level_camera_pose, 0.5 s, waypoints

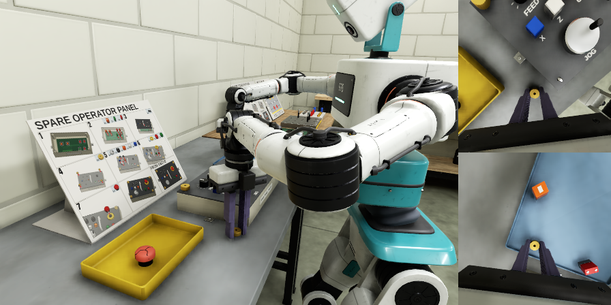R 27 388 1128, 0 100 0, 99 0 -15, 24. L 30 393 641, 0 100 0, 86 0 51, 24. Base. Camera 407, 1 30 96, 100 -3 0
R507597532500600500599500485024 L507598410500600500586500551024 B500500500

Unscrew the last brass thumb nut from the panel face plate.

R507594532500600500598500481036 L507596410500600500588500547036
